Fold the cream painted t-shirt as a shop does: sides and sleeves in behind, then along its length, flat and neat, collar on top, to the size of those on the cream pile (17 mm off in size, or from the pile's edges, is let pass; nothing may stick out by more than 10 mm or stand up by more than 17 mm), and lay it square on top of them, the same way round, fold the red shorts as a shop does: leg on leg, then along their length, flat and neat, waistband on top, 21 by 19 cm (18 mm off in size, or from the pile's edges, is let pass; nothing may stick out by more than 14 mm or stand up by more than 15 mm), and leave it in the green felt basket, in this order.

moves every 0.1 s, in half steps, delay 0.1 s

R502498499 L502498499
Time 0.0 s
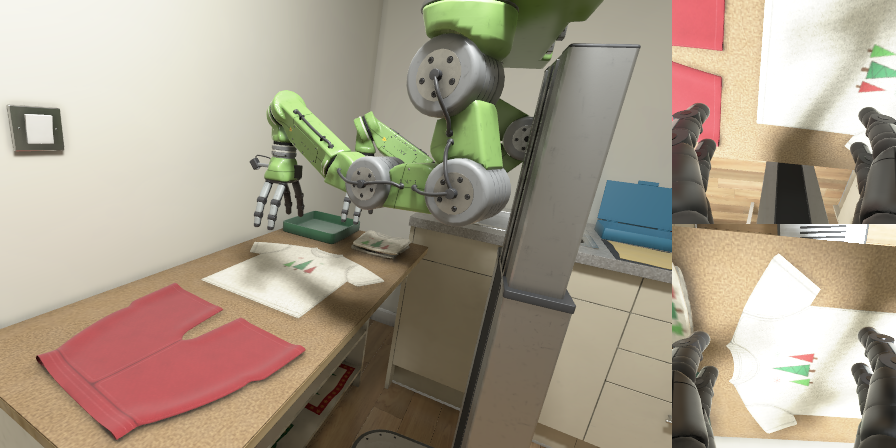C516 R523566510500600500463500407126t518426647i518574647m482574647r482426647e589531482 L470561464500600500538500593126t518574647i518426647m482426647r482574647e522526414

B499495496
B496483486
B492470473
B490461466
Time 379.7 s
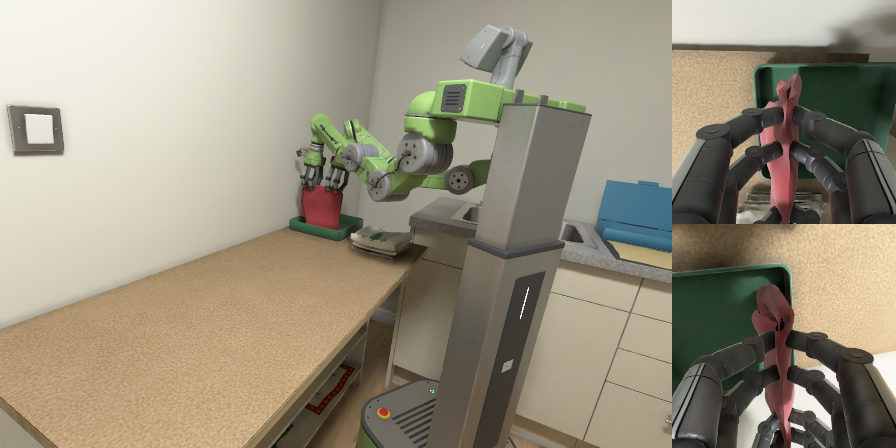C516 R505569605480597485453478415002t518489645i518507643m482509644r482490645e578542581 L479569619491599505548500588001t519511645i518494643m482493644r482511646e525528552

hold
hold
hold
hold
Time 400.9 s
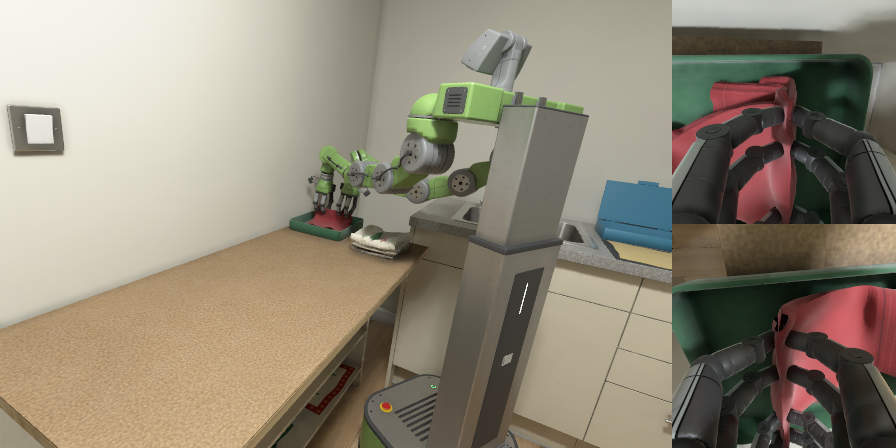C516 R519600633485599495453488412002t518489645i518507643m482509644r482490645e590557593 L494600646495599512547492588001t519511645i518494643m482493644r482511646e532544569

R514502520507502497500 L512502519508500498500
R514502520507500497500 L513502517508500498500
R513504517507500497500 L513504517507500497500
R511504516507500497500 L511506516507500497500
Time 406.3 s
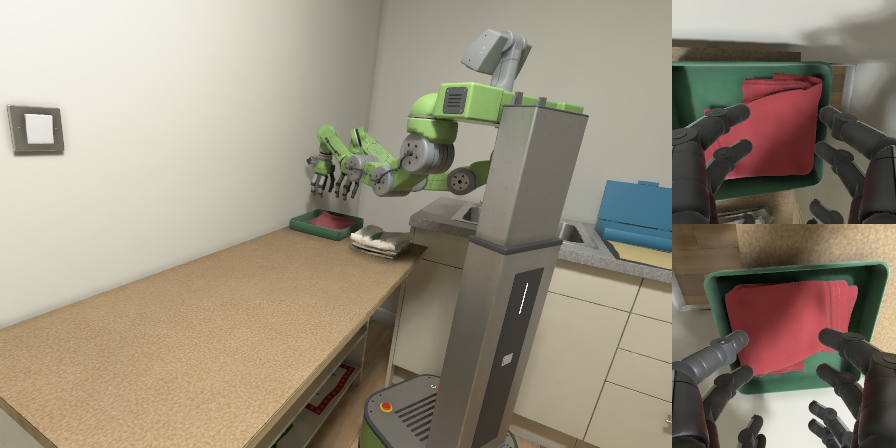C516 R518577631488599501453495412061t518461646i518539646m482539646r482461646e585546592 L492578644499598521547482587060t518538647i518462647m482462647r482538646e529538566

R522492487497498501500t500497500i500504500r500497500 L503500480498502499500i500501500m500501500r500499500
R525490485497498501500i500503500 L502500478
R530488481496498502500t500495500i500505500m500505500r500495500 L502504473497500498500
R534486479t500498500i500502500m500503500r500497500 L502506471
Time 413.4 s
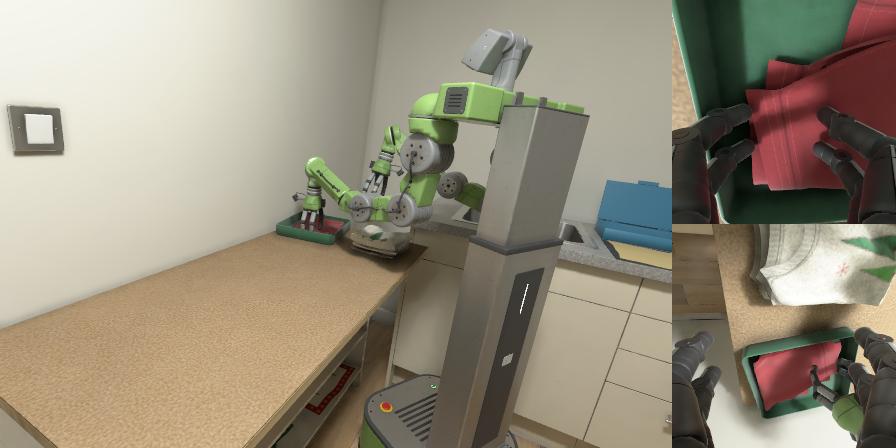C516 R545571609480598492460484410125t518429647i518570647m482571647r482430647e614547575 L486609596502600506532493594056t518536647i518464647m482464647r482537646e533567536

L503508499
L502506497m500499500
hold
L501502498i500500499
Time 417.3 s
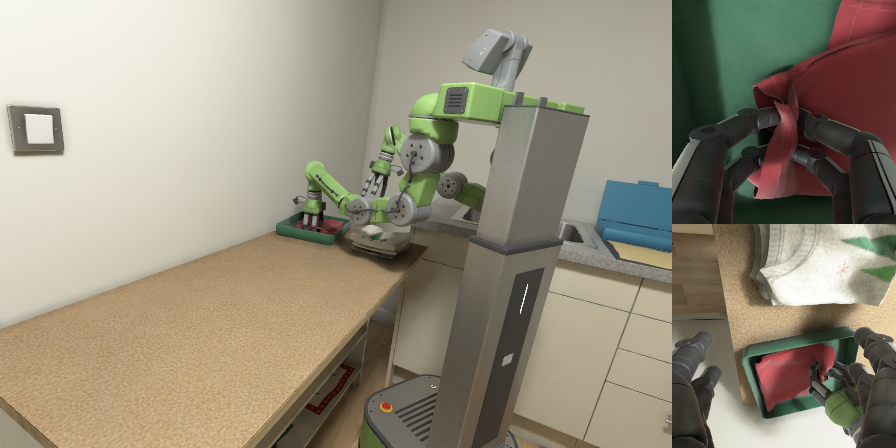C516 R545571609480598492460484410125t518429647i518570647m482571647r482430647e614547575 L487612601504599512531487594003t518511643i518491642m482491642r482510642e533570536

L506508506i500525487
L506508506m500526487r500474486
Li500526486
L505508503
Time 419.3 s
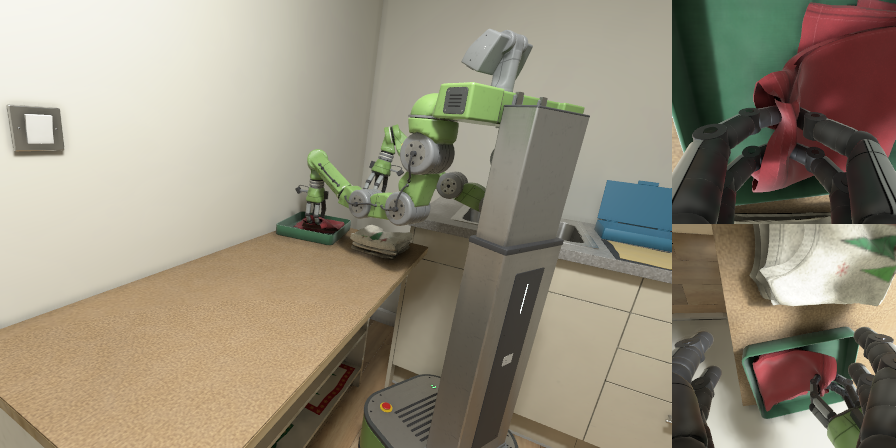C516 R545571609480598492460484410125t518429647i518570647m482571647r482430647e614547575 L489599605504599512532487594003t518511645i518491644m482491644r482509644e532562540

L511454521497500501500
L509456520497500501500
L509456520497500501500
L510458518497500501500
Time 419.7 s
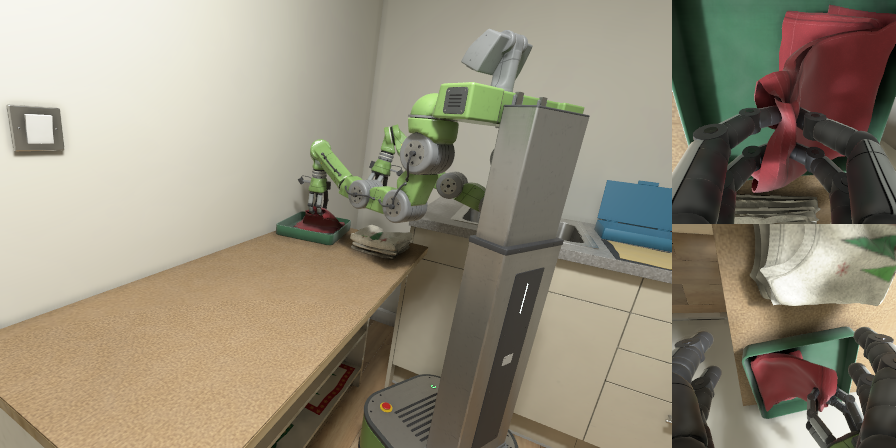C516 R545571609480598492460484410125t518429647i518570647m482571647r482430647e614547575 L490592608504599511532489594003t518511645i518492644m482491644r482509644e532557543

L508464517497500501500
L506472513497500501500
L505482508
Re498502503 L504488505e501482505
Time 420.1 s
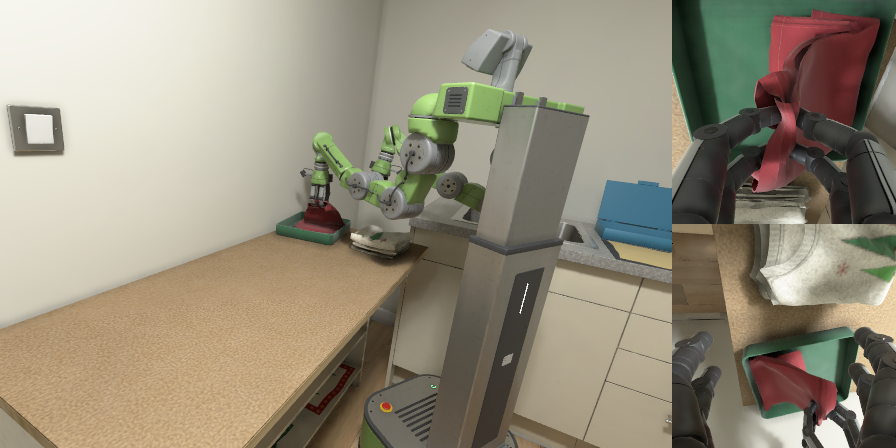C516 R545571609480598492460484410125t518429647i518570647m482571647r482430647e614547575 L491585612504600509532491594003t518511645i518492644m482491644r482509644e531550547

L504494500
L503496499
hold
hold
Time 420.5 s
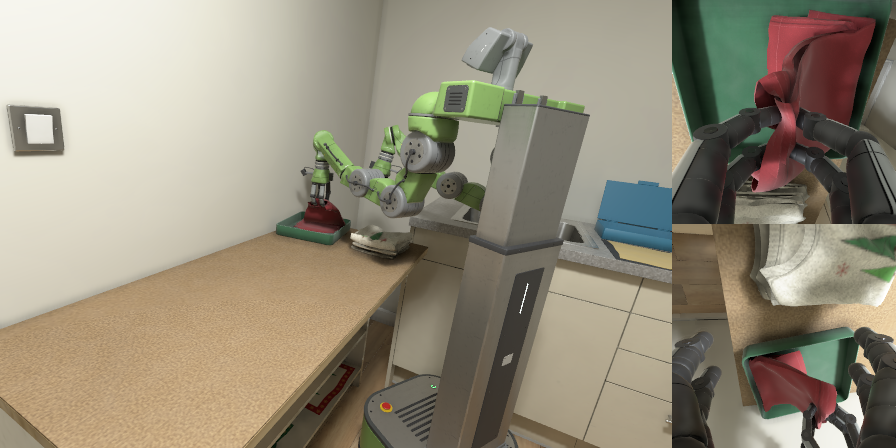C516 R545571609480598492460484410125t518429647i518570647m482571647r482430647e614547575 L492584612504600509532491594003t518511645i518492644m482491644r482509644e531548547

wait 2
R503496499 L504496498
R503488499 L504486498
R503472499e499470502 L503472499e501472503
R502456497e499454502 L501456498e499456502
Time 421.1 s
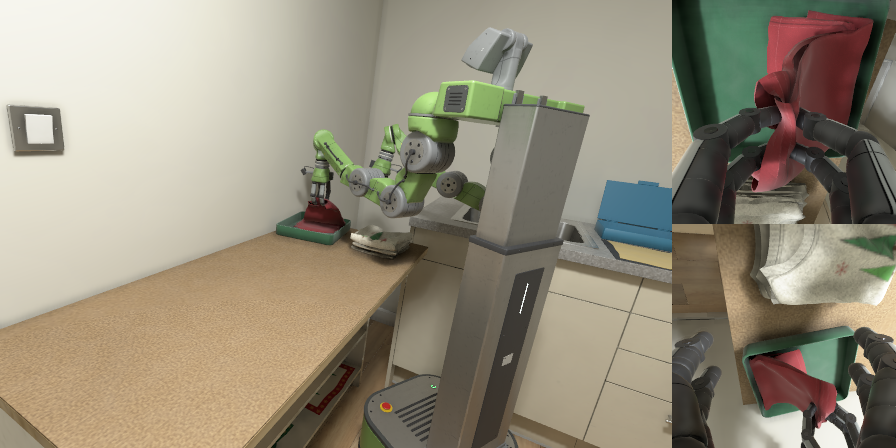C516 R545568609480598491460484410125t518429647i518570647m482571647r482430647e614544575 L492582613504600509532491594003t518511645i518492644m482491644r482509644e531546547

R502446497e498446503 L501444498e499446502
R504448498e498448503 L502444497e498448503
R503452499e498454503 L504450498e500452504
R503466499e498466503 L503466499e501464503
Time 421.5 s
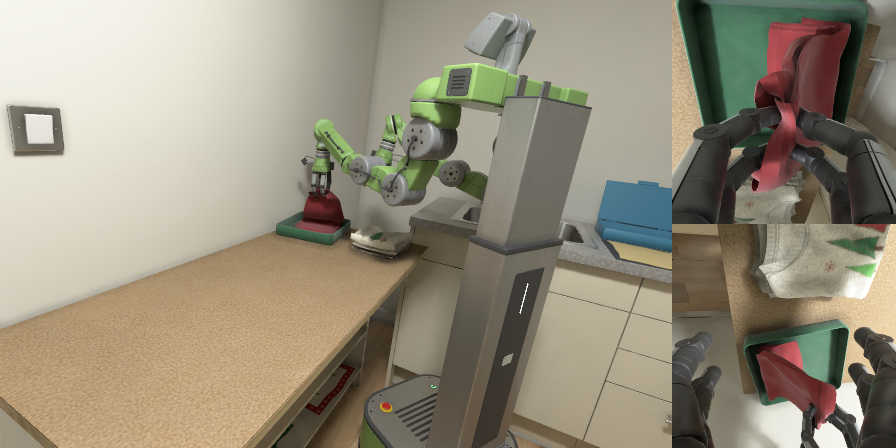C516 R545558609479598492460484410125t518429647i518570647m482571647r482430647e614533575 L492571612503600509532491594003t518511645i518492644m482491644r482509644e531535547

R503484499e499482502 L503484499
Re499494502
hold
hold
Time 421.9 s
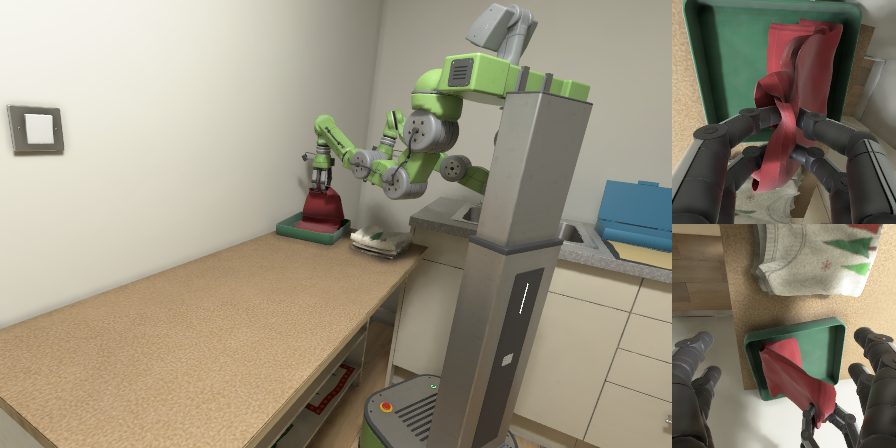C516 R545556609480598492460484410125t518429647i518570647m482571647r482430647e614531575 L492570612504600509532491594003t518511645i518492644m482491644r482509644e532533547

hold
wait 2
L503494499499500502500
L503490499498500503500
L503484499
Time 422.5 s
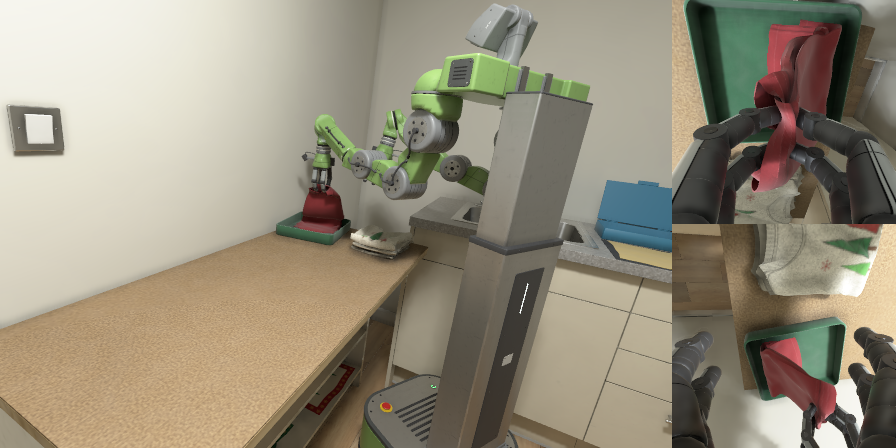C516 R545556609480598492460484410125t518429647i518570647m482571647r482430647e614531575 L492569613503600508532492594003t518511645i518492644m482490644r482509644e532532548

Re498502503 L502480497e499478502
L500474496497500501500
L500466496
L500464496497500501500
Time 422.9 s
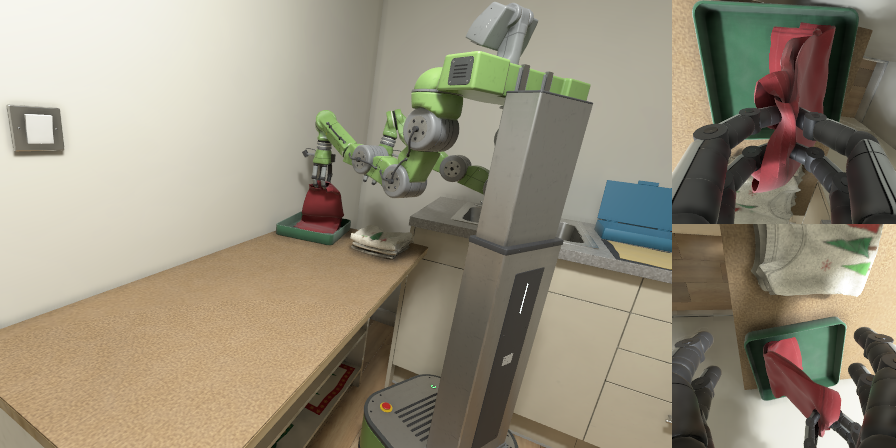C516 R545556609480598492460484410125t518429647i518570647m482571647r482430647e614531575 L491564612502600507532493594003t518511645i518491644m482490644r482509644e532527548

L501460494497500501500
L501460491496500502500
L501458491496500502500
L498460487496500502500
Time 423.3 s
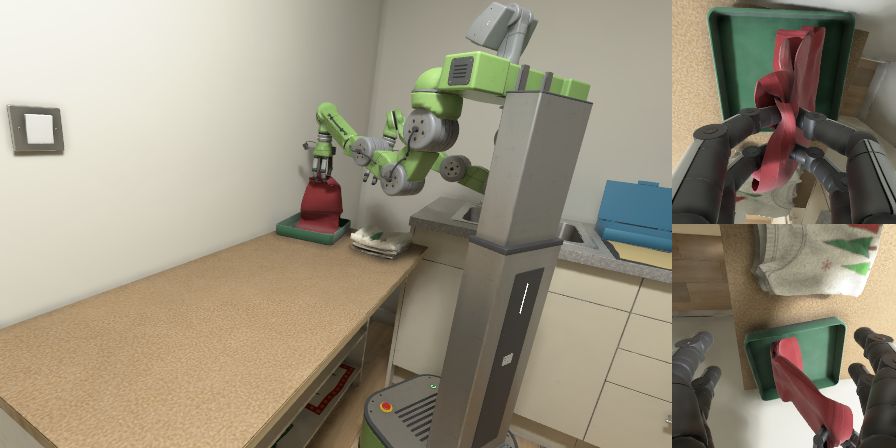C516 R545556609480598492460484410125t518429647i518570647m482571647r482430647e614531575 L491556611501600504532496595003t518511645i518491644m482490644r482509644e532520548

L498460485495500501500
L496464479
L496468479497500501500
L494476475497500501500
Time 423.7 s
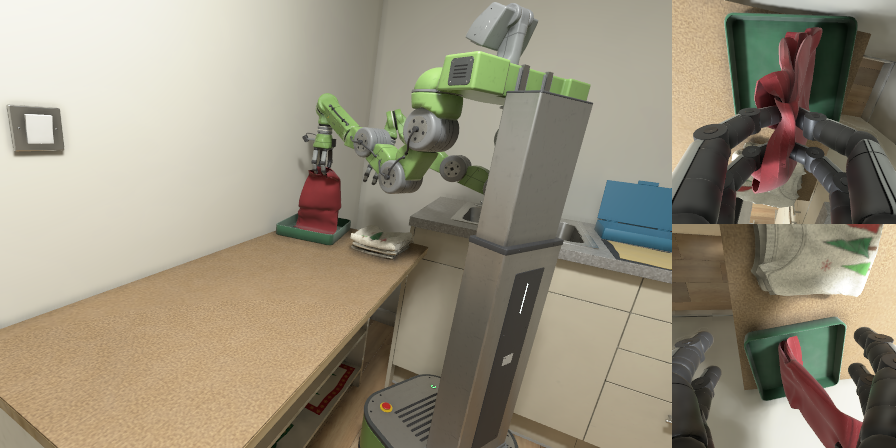C516 R545556609480598492460484410125t518429647i518570647m482571647r482430647e614531575 L490550608500600502532498595003t518511645i518491644m482490644r482509644e532515547

L495480474497500501500e496490495
L497486475497500501500e496496495
Re498502503 L496490479e497492493
L498492485
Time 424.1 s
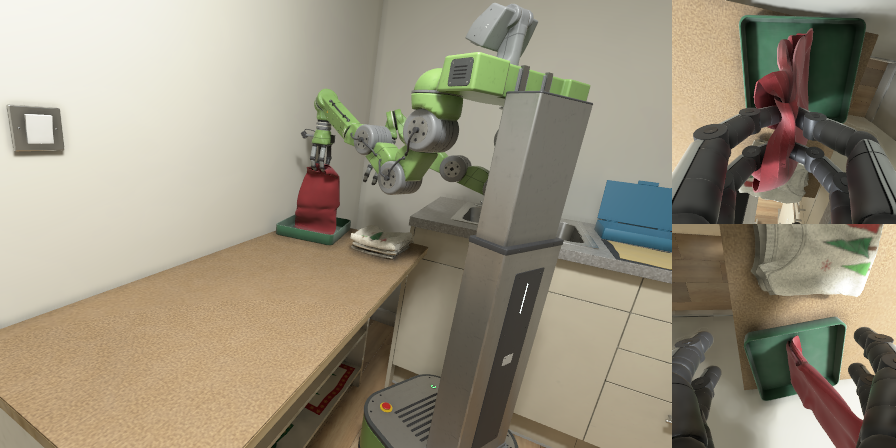C516 R545556609479598492460484410125t518429647i518570647m482571647r482430647e614531575 L488547603499600501532500595003t518511645i518491644m482490644r482509644e532512544

L499496490
hold
L502496497m500529483
hold
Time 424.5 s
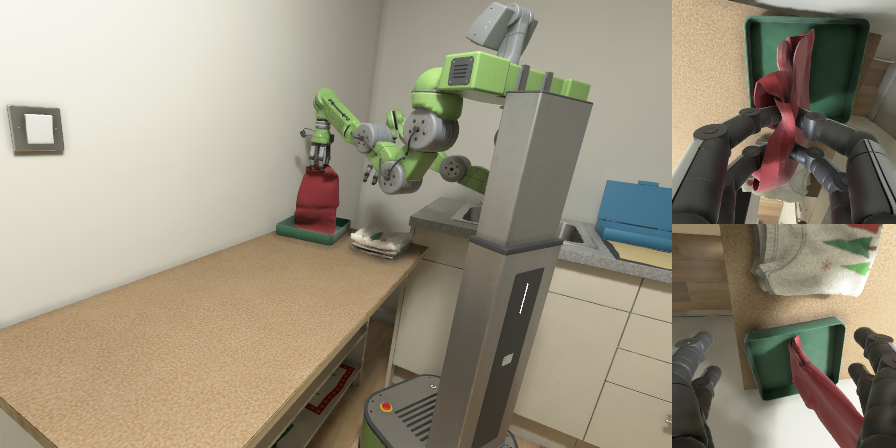C516 R545556609480598492460484410125t518429647i518570647m482571647r482430647e614531575 L488546601500600500532500595003t518511645i518491644m482490644r482509644e532511543

hold
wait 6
Re495500504 Le497500505
R503492499 L503492499
R503480499e498480503 L503478499e498480503
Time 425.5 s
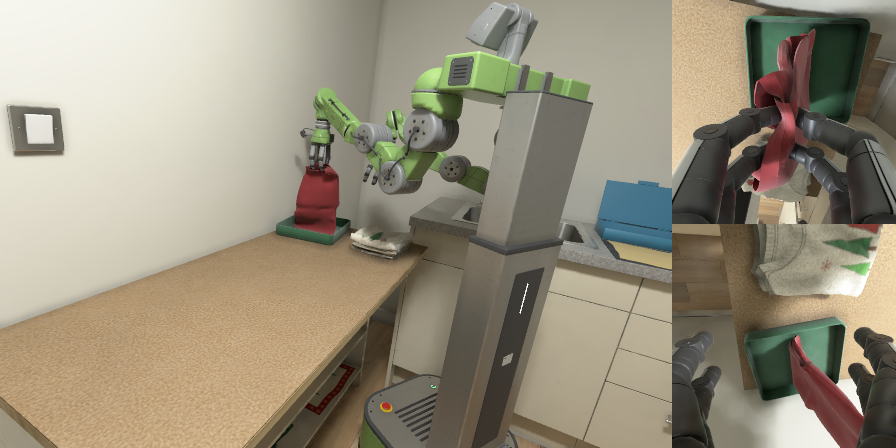C516 R545556609480598492460484410125t518429647i518570647m482571647r482430647e614531575 L488546601500600500532500595003t518511645i518491644m482490644r482509644e532511543

R503464499e499464502 L504464498e498464503
R504458498e498458503 L504456498e498460503
R505468496e498468503 L504466498e498468503
R504482498 L504482498e497484505
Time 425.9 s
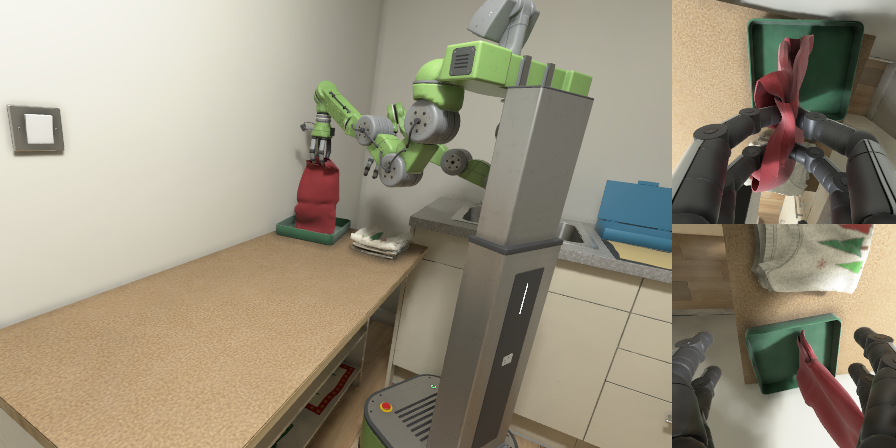C516 R545549609480598492460484410125t518429647i518570647m482571647r482430647e614525575 L488539601499600500532500595003t518511645i518491644m482490644r482509644e532505543

hold
hold
hold
hold
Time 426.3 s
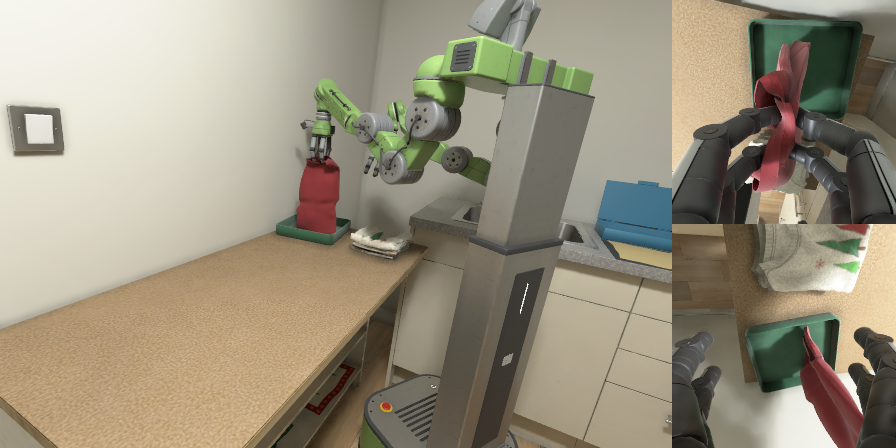C516 R545548609480598492460484410125t518429647i518570647m482571647r482430647e614523575 L488538602500600500532500595003t518511645i518491644m482490644r482509644e532503544

hold
hold
hold
hold
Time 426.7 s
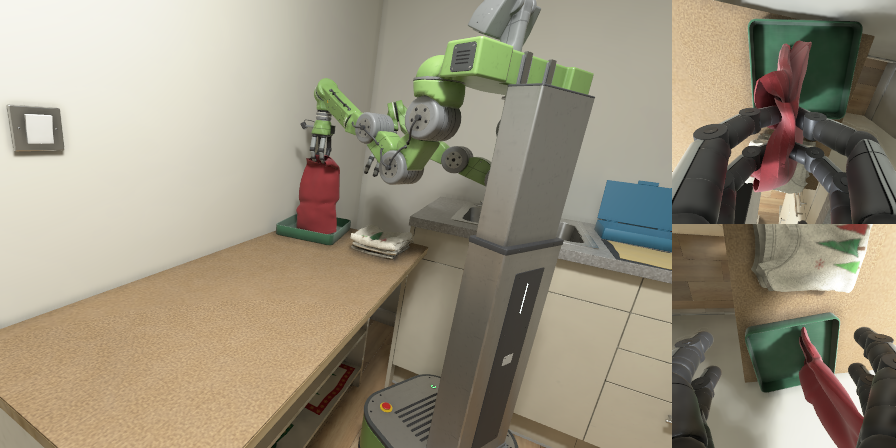C516 R545548609480598492460484410125t518429647i518570647m482571647r482430647e614523575 L488538601500600500532500595003t518511645i518491644m482490644r482509644e532503543

hold
hold
hold
hold
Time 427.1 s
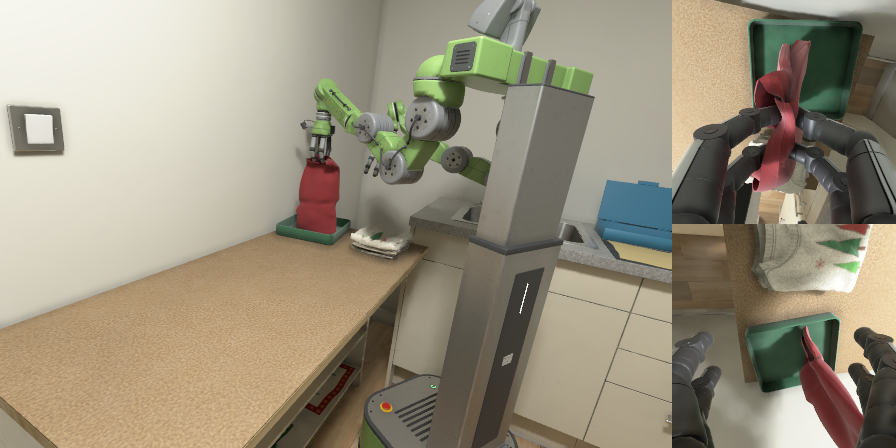C516 R545548609480598492460484410125t518429647i518570647m482571647r482430647e614523575 L488538601500600500532500595003t518511645i518491644m482490644r482509644e532503543

hold
hold
hold
hold
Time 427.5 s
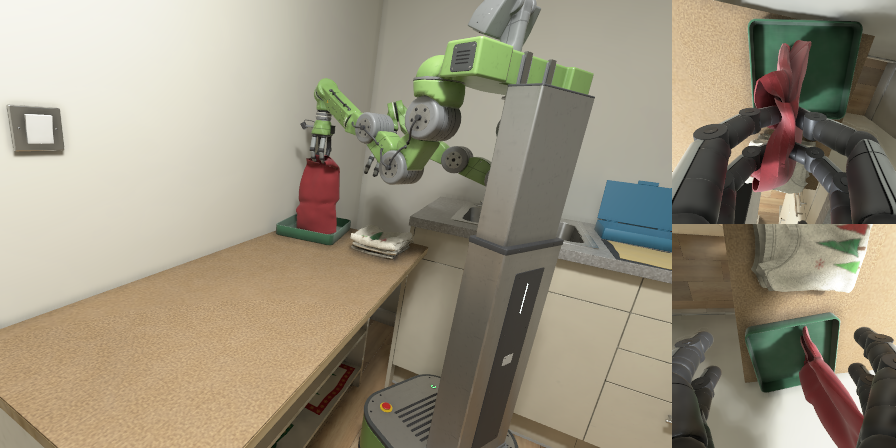C516 R545548609480598492460484410125t518429647i518570647m482571647r482430647e614523575 L488538601500600500532500595003t518511645i518491644m482490644r482509644e532503543

hold
hold
L500498496498498499500
L498498492
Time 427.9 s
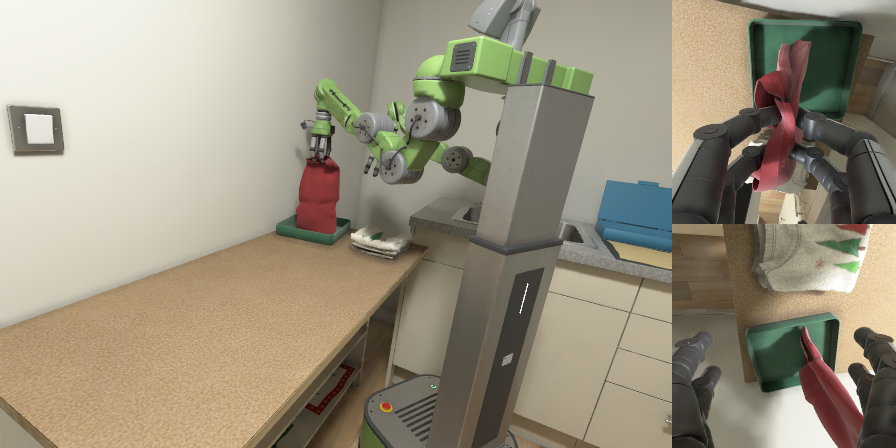C516 R545548609480598492460484410125t518429647i518570647m482571647r482430647e614523575 L488538601500600500532500595003t518511645i518491644m482490644r482509644e532503544

L495498490500500500500
L491498488
L490502485
L488504481
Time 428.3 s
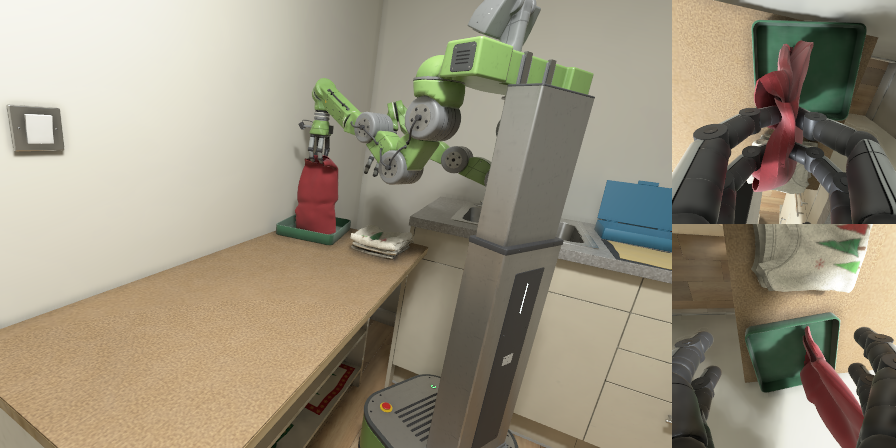C516 R545548609480598492460484410125t518429647i518570647m482571647r482430647e614523575 L486539599500600500532500595003t518511645i518491644m482490644r482509644e531503542

L488506481
L489506484
L489508487
L491508488
